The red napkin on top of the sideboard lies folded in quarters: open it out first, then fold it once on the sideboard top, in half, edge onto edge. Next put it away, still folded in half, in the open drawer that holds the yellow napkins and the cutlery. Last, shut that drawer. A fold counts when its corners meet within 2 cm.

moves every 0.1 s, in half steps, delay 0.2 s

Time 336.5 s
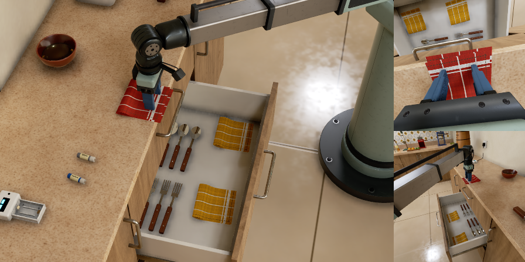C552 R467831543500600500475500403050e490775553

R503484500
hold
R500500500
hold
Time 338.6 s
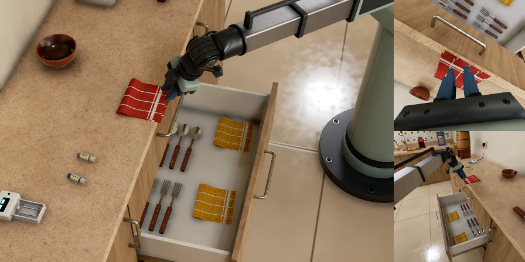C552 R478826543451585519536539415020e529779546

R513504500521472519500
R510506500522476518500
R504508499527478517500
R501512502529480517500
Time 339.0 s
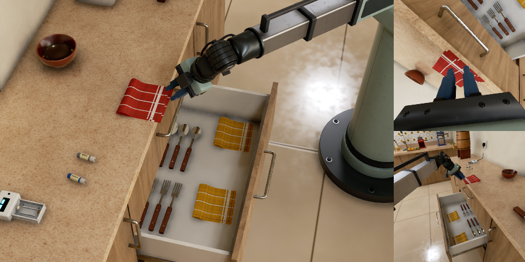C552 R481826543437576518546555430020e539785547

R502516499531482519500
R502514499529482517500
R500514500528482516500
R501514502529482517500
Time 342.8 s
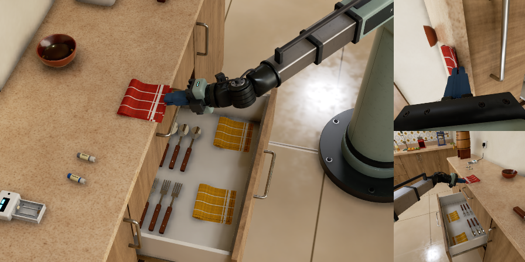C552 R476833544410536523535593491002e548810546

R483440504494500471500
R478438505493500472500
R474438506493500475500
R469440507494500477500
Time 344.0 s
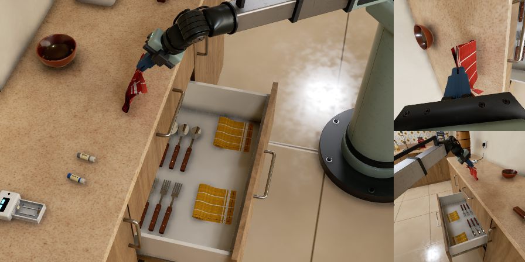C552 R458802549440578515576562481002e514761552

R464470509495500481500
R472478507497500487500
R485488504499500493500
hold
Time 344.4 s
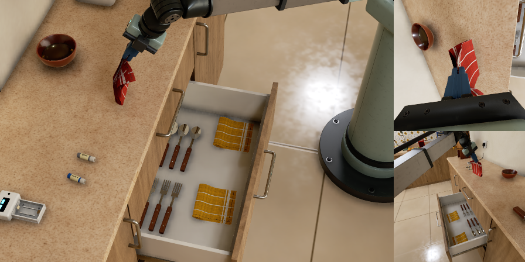C552 R451796551451586513583551479002e501752555

hold
hold
hold
hold
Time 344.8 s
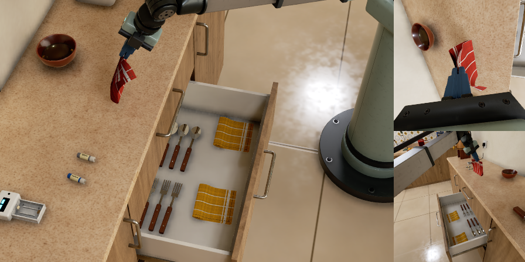C552 R450795551452587513584550479002e500751555

hold
hold
hold
hold
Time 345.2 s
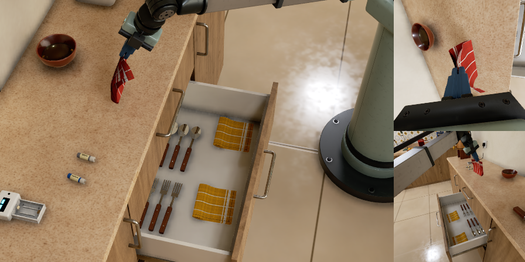C552 R450795551451587513584550479002e500751555

hold
hold
hold
hold
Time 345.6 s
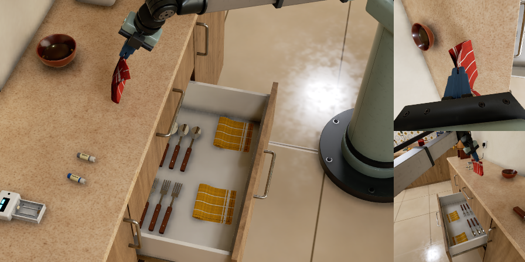C552 R450795551451586513584550479002e500751555

hold
hold
hold
hold
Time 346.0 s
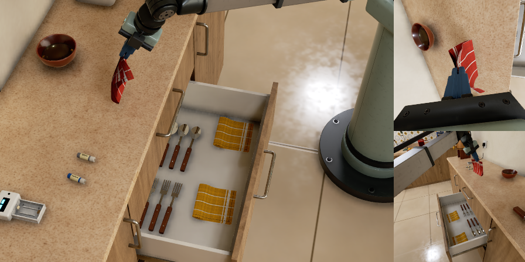C552 R450795551451586513584550479002e500751555

hold
hold
hold
hold
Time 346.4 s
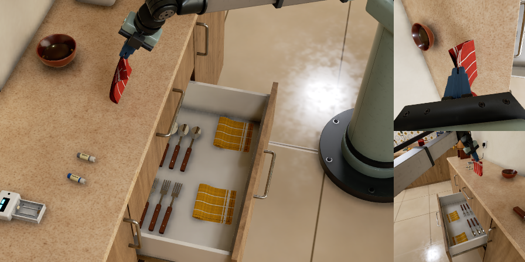C552 R450795551451586513584550479002e500751555

hold
hold
hold
hold
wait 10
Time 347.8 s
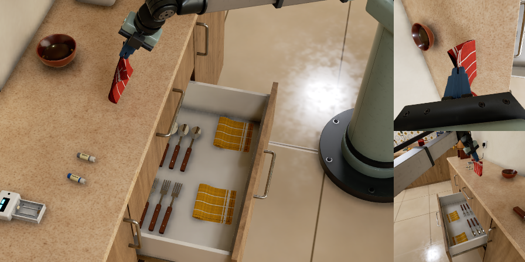C552 R450795551451586513584550479002e500751555

hold
hold
hold
hold
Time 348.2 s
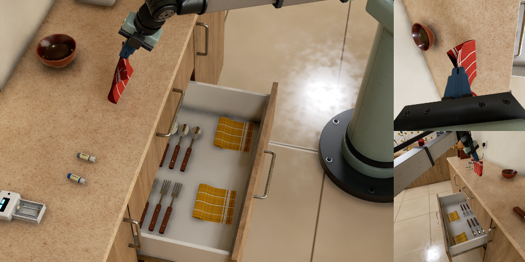C552 R450795551451586513584550479002e500751555

hold
hold
hold
hold
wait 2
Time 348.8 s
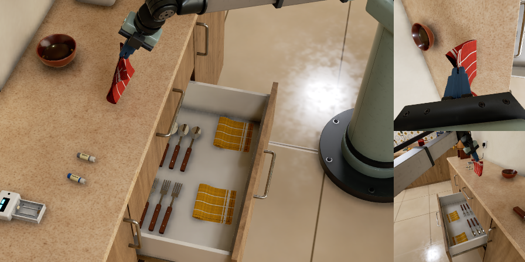C552 R450795551451586513584550479002e500751555

hold
hold
R497522500500500503500
R494544499501500504500
R502554499502500509500
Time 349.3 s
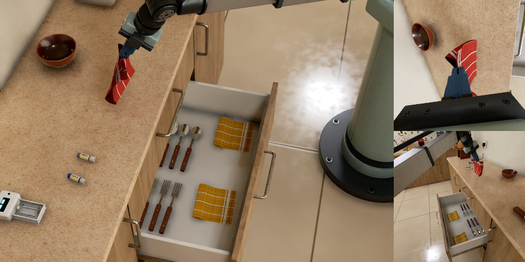C552 R450795551451586513584550479002e500752555

R513548497503500513500
R529542494504500520500
R541538490506500526500
R548536489507500528500
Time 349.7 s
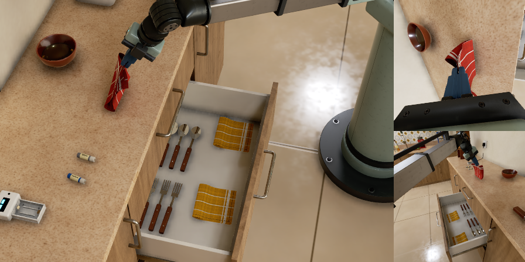C552 R451806551445582514580557480002e507764554

R550538488507500528500
R547540488507500528500
R547542488507500528500
R542542489507500528500
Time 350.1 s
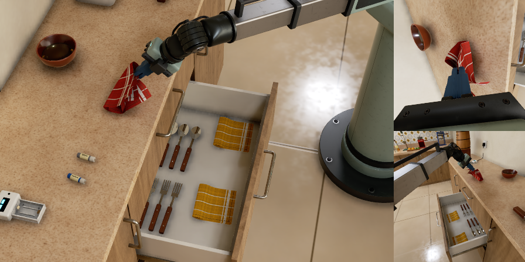C552 R461813549430569518567572483002e524778550

R539540491506500526500
R535540492506500523500
R529538492505500522500
R525538493505500522500
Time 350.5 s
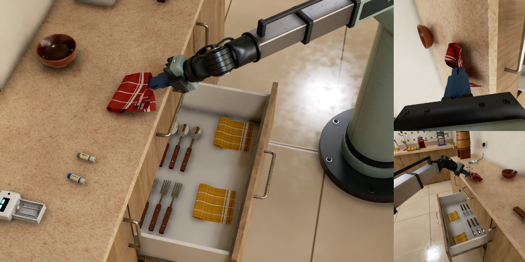C552 R469822546418554521552584487002e538793548

R522538495506500521500
R519534495505500516500
R516530495503500510518
R512522498
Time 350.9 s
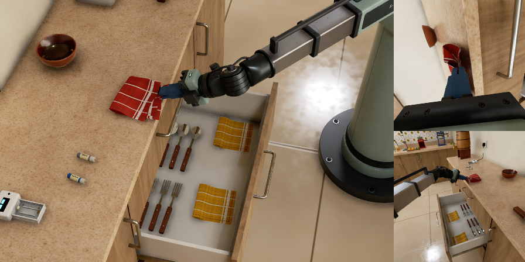C552 R474830545411540523539591490002e546806546

R507516499
R504508499
hold
R503502500
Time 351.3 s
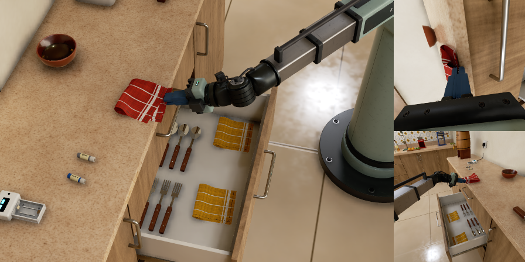C552 R476833544410537523536593491006e548810546

R503500500
R507500499
R510500497
R513500497
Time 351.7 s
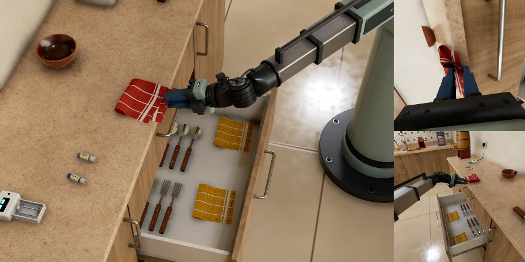C552 R477834544410538523536593491020e549810546

R512500496
hold
hold
R501500502
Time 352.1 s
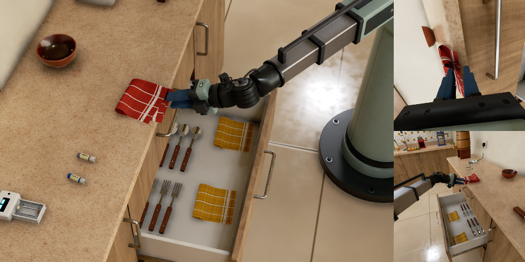C552 R479834543410538523536593491020e551810545

hold
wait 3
R500500500500500500496
R495500504
R493502508
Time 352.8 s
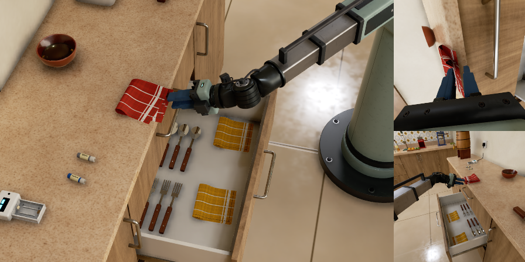C552 R480834544410538523536593491020e551810546

R492502509
R492502506
R493500503
R494500502
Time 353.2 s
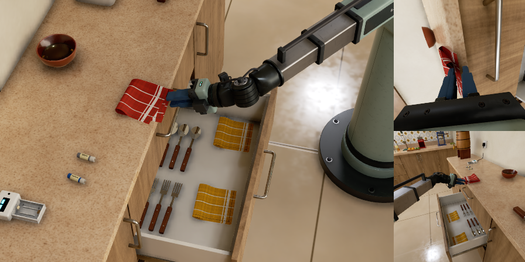C552 R478834545410538523537593491016e550810547

hold
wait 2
R500500500500500500484
hold
hold
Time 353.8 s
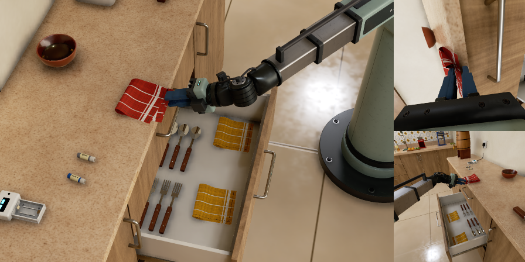C552 R477834545410538523537593491016e549810547

hold
hold
hold
hold
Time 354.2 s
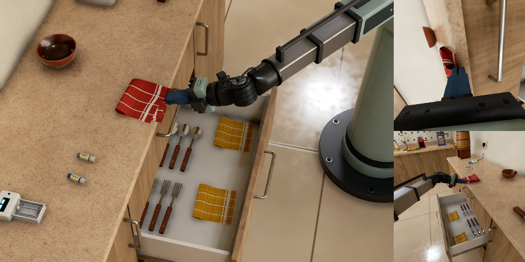C552 R477833545410537523535593491002e549810547

hold
hold
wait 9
R494484502496500485500
R487458503494500474500
